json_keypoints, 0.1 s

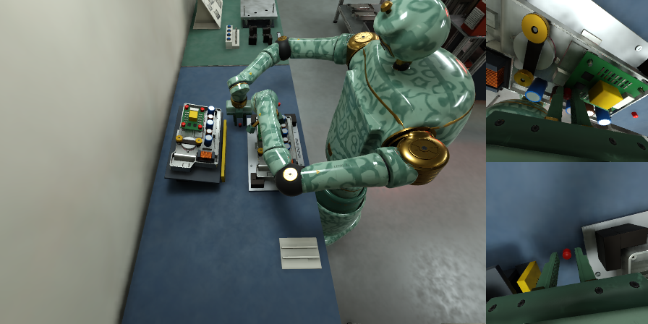R 528 -183 23, -1 1 -100, -100 1 1, 29. L 375 -47 87, -30 -8 -95, 26 -96 0, 14. Base. Camera 504 557 819, 1 -55 -84, -100 0 -1
{"right": {"points": [528.7, -183.2, 143.1, 552.2, -182.8, 22.9, 503.3, -182.5, 23.3]}, "left": {"points": [411.2, -37.3, 201.2, 379.4, -63.2, 87.2, 370.6, -30.6, 87.3]}, "base": [0.0, 0.0, 0.000]}

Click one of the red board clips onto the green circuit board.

{"right": {"points": [528.9, -183.4, 136.5, 551.2, -183.0, 16.4, 505.3, -182.7, 16.6]}, "left": {"points": [411.7, -37.4, 200.8, 379.0, -59.6, 86.7, 372.1, -34.5, 86.8]}, "base": [0.1, 0.0, 0.000]}
